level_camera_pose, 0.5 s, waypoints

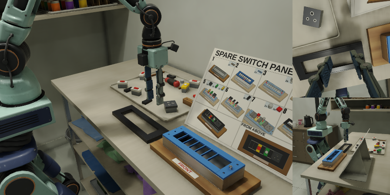R 8 419 870, 1 100 0, 57 -1 -82, 46. Base. Camera 545, -2 44 90, 100 6 0
R502605468501600500557499418046 B500500500

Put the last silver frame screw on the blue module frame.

R531606495500600500558500419046
